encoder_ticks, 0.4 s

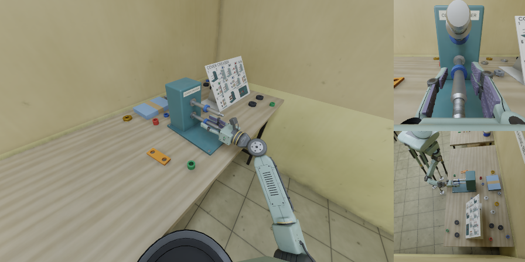R joints 101 52 -73 115 115 -43 133, 731 -174 96, 81 58 0, 58 -81 0, 50. Torso joints 586. Base. Head -12 40. Camera 239 -17 475, 75 -15 -64, -20 -98 0
3193,2644,1216,3361,3355,1555,3566,50,586,0,0,2048,1917,2504

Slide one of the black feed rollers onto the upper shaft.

3211,2638,1219,3366,3364,1538,3560,52,586,0,0,2048,1917,2504
